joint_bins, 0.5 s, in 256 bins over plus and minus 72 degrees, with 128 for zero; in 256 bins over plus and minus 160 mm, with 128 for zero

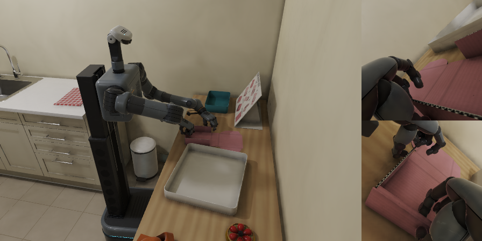R joints 80 20 -109 112 35 -81 130, 411 101 879, -4 0 -100, 100 -7 -4, 1, tips 17 30 108, 24 51 109, 6 45 64, -14 43 57. L joints 3 38 -21 106 63 -33 -30, 571 170 878, 33 -30 -90, -66 61 -44, 29, tips 16 -15 108, 27 -77 109, 6 -44 75, -13 -40 67. Torso joints 732. Base. Camera 550 -1271 1851, -11 84 -53, 99 12 -3

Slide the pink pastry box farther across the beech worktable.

128 128 128 128 128 128 128 10 125 110 136 129 143 140 128 128 128 128 128 128 131 133 133 136 126 119 139 118 129 138 139 128 122 136 128 128 128 128 128 128 128 128 128 128
